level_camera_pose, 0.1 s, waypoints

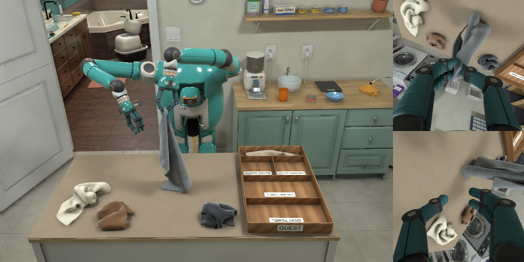R -318 845 1553, 40 82 -41, 57 -57 -59, 36, tips 0 -27 146, 12 26 147, -12 26 146. L -155 671 1405, -16 93 -34, 95 24 20, 0, tips 0 6 143, 12 -6 145, -12 -7 145. Base. Camera 1878, -2 48 87, 100 3 0
R421711638540582459557443441036t500500500i500500500m500500500 L461668601484593466595524520000t500500500i500500500m500500500 B500500500

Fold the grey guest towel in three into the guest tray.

R421711638540582460556443440037 Lt500482490i500513493m500514494
